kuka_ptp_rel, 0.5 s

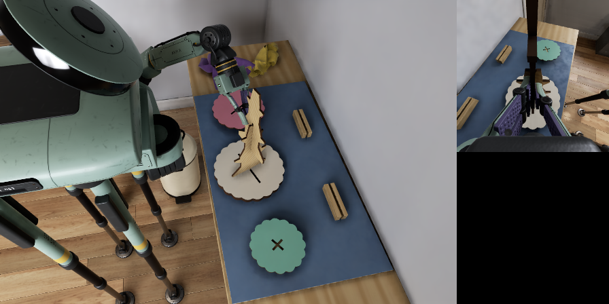R joints -106 85 51 130 -141 -85 34, 489 75 260, 25 -66 -71, -94 -34 0, 5. Torso joints 621. Base. Camera 313 -532 999, 11 55 -82, 98 -19 0

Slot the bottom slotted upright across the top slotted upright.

PTP_REL {A1 -0.43, A2 -1.45, A3 1.40, A4 1.10, A5 1.52, A6 0.19, A7 0.43}
GRIP(0.0)
